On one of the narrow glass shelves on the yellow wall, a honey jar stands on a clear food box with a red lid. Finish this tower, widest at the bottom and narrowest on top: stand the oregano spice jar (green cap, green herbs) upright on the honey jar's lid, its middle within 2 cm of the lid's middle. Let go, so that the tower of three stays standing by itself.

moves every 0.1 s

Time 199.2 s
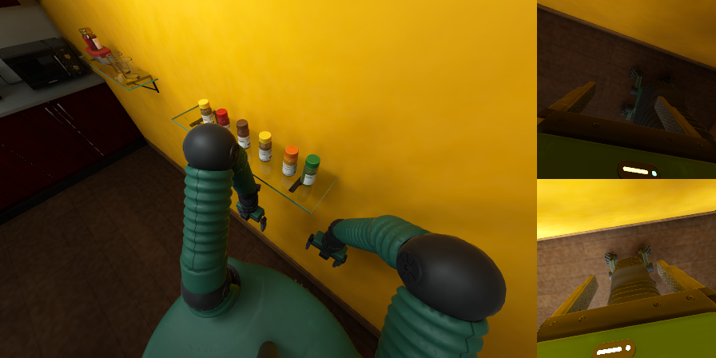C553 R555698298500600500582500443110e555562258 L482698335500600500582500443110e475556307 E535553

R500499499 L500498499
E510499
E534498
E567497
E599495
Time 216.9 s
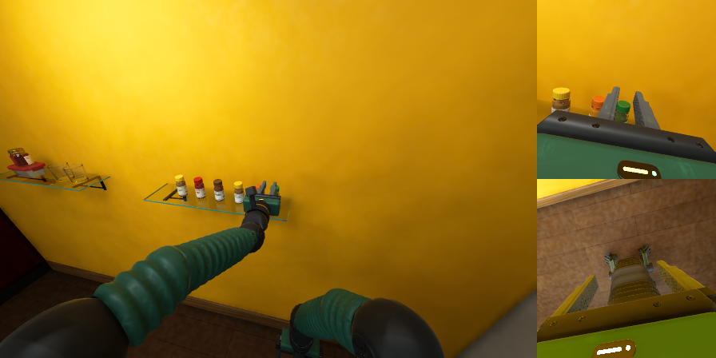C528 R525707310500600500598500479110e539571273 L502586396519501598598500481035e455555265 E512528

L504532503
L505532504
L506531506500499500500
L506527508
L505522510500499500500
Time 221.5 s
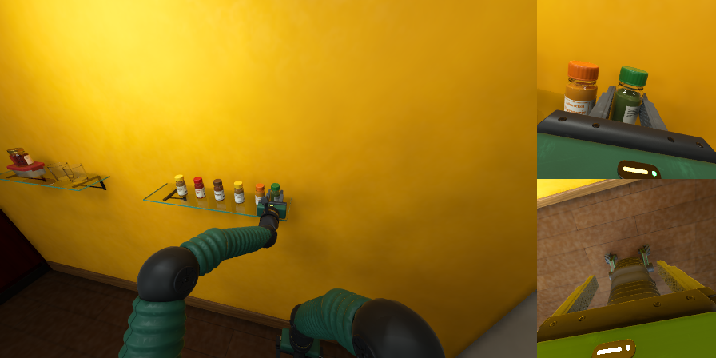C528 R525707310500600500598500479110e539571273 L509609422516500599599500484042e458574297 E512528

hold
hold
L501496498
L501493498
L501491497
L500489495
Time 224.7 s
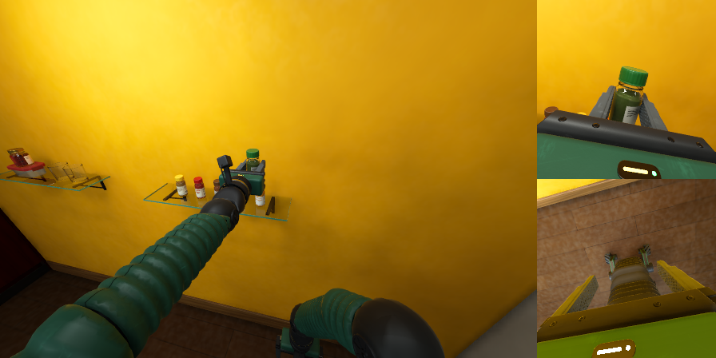C528 R525707310500600500598500479110e539571273 L491558384520500598598500480042e458552240 E512528

B500501500
B500503500
B500506500
B500510500
B500514500
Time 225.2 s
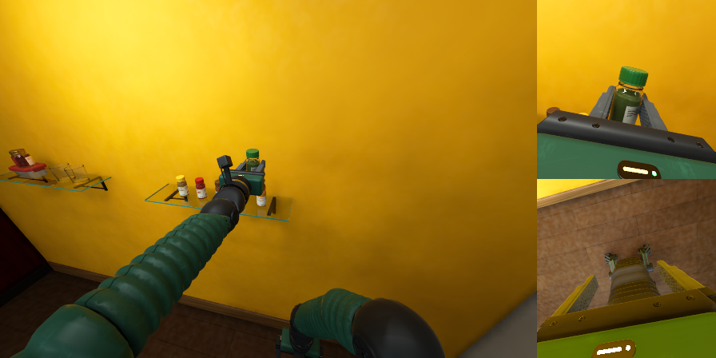C528 R524707310500600500598500479110e539571273 L490558384520500598598501480042e457552241 E512528

B500517499
B500520499
B500523500
B500526500
B500529499
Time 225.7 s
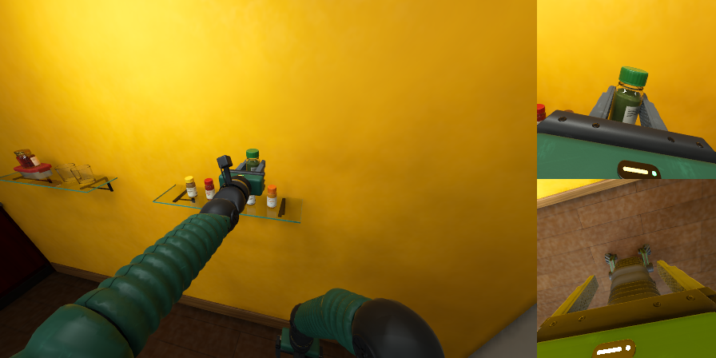C528 R524707310500600500598500479110e540571273 L490558384520500598598500480042e459552240 E512528

B500533499
B500536500
B500538500
B500541499
B500544499
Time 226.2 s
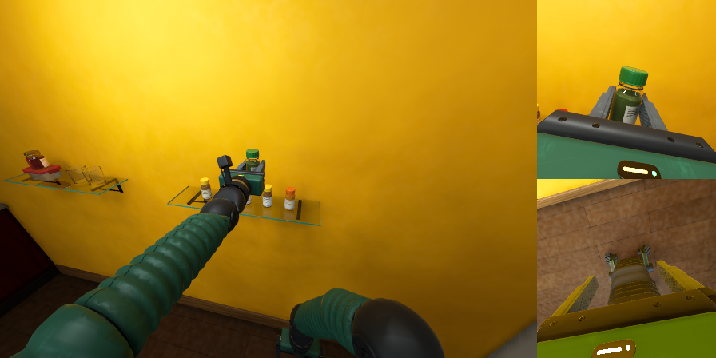C528 R524707310500600500598500479110e541571273 L490558384520500598598500480042e460552240 E512528

B500547499
B500550499
B500552499
B500554499
B500557499
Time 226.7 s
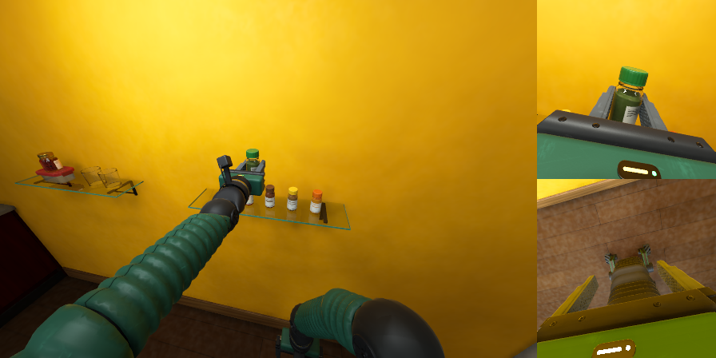C528 R524707310500600500598500479110e542571273 L490558384520500598598500480042e460552240 E512528

B500559499
B500560499
B500562499
B500565499
B500566499
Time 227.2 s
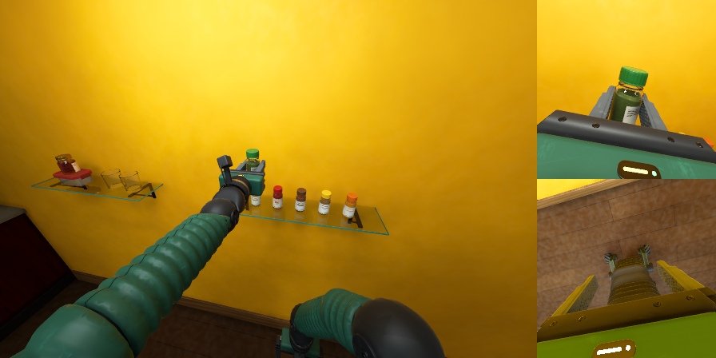C528 R524707310500600500598500479110e542571273 L490558384520500598598500480042e461552240 E512528

B500567499
B500569499
B500570499
B500571499
B501572498
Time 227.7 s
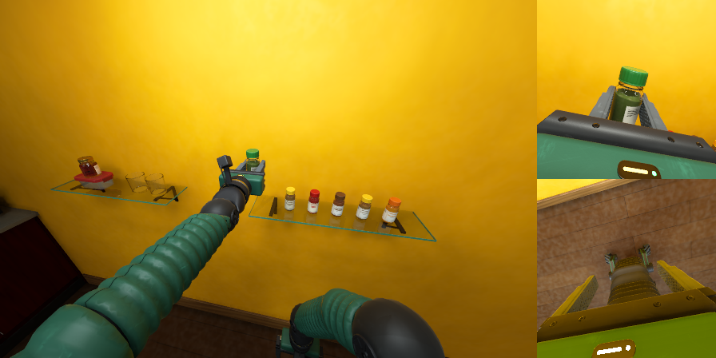C528 R524707310500600500598500479110e543571272 L490558384520500598598500480042e462552240 E512528

B501573498
B500573499
B500573499
B500574499
B500574499
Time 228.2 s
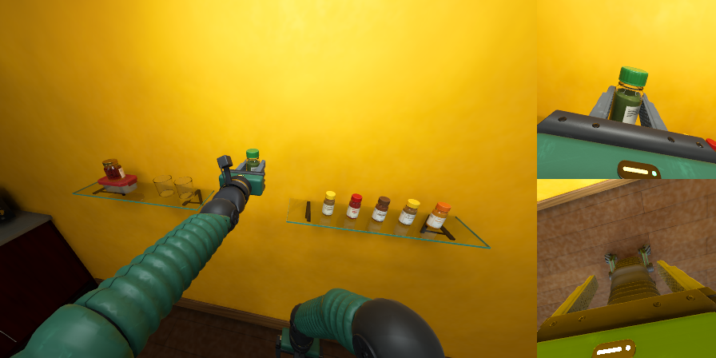C528 R524707310500600500598500479110e543571272 L490558384520500598598500480042e462552240 E512528

B500574498
B500574498
B500574499
B500573499
L500498498 B500572499
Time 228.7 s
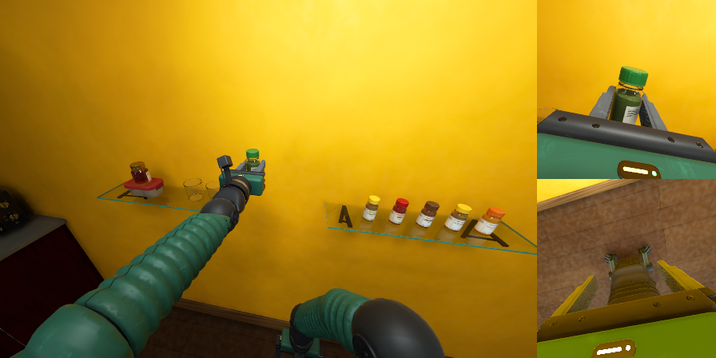C528 R525707310500600500598500479110e543571272 L490558384520500598598500480042e462552240 E512528

B500572499
B500571499
B500569499
B500568499
B500567498
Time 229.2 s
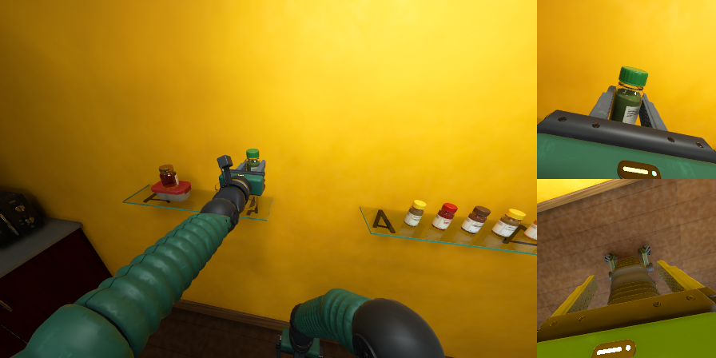C528 R525707310500600500598500479110e543571272 L491558384520500598598500480042e462552240 E512528

B500566498
B500564499
B500562499
B500560499
B500558499
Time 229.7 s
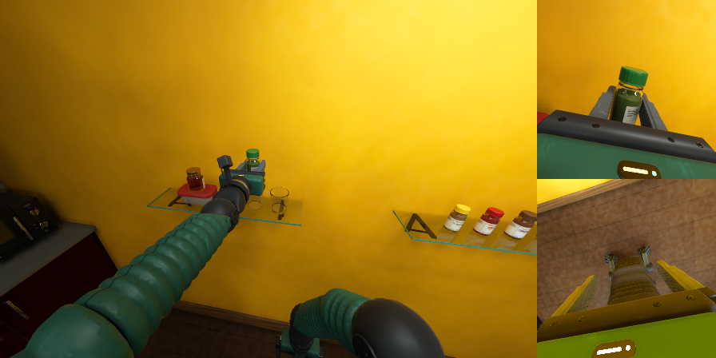C528 R525707310500600500598500479110e543571272 L491558384520500598598500480042e462552240 E512528

B500556499
B500553499
B500551499
B500549500
B500546500
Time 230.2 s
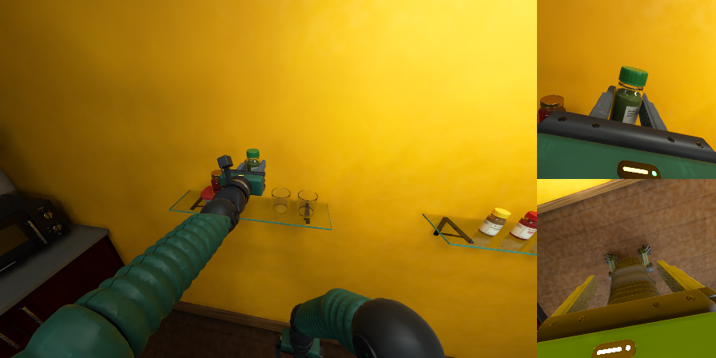C528 R525707310500600500598500479110e542571272 L491558384520500598598500480042e461552240 E512528

B500543499
B500541499
B500538499
B500534499
B500531500
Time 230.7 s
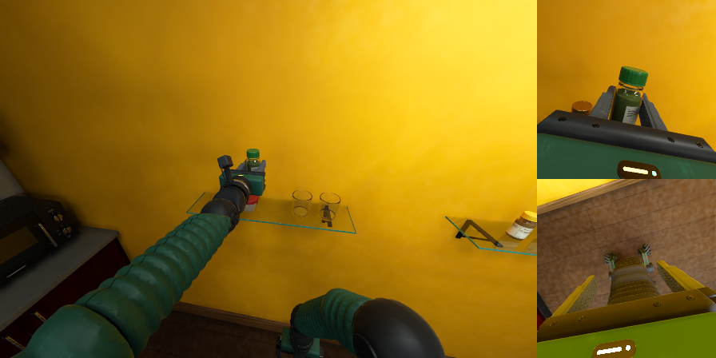C528 R525707310500600500598500479110e542571272 L491558384520500598598500480042e461552240 E512528

B500529500
B500526499
B500522499
B500519500
B500516500
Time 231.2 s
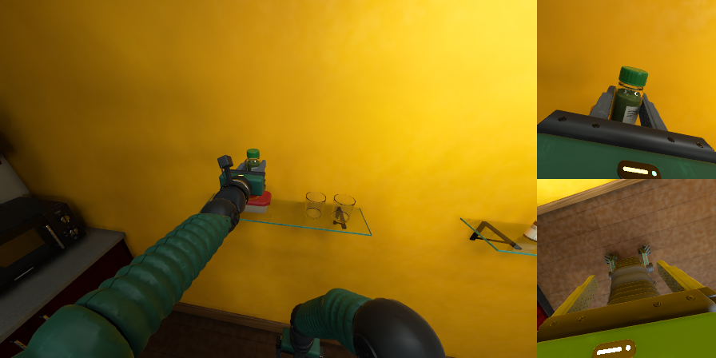C528 R525707310500600500598500479110e541571273 L491558384520500598598500480042e460552240 E512528

B500512500
B500509500
B500506500
hold
hold
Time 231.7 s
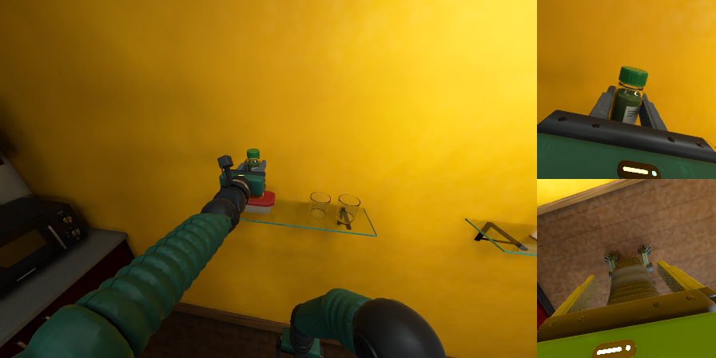C528 R525707310500600500598500479110e541571273 L491558384520500598598500480042e459552240 E512528

hold
L500500501
L497502506
L493504511
L491505514
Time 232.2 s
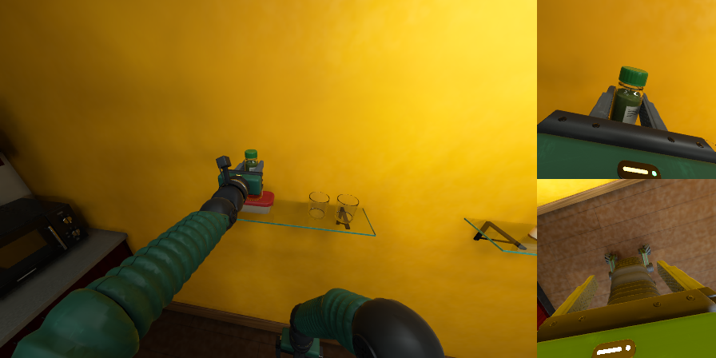C528 R525707310500600500598500479110e539571273 L489560388520500598598500480042e457552244 E512528

L491506517
L491506519
L493506521
L496507521
L497506520
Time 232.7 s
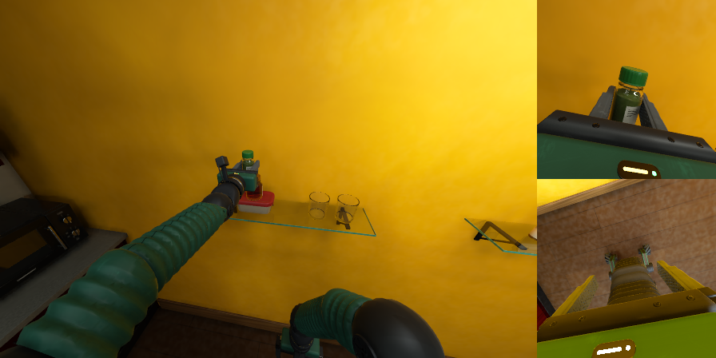C528 R525707310500600500598500479110e539571273 L485564399520500598598500480042e455552255 E512528

L498504517
L499502512
L500500506
L501498502
hold
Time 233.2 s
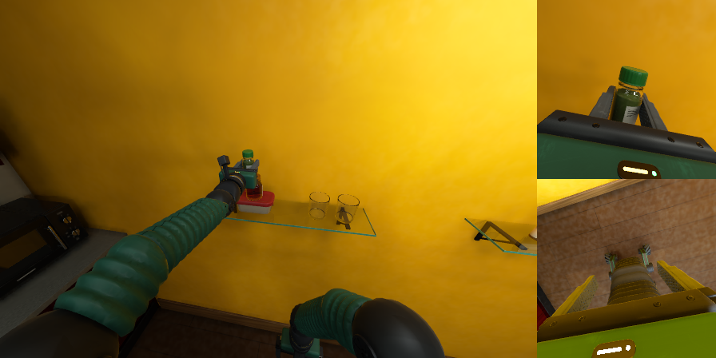C528 R525707310500600500598500479110e539571273 L484566405520500598598500480042e454554262 E512528

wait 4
L501498497
hold
hold
L501497498
hold
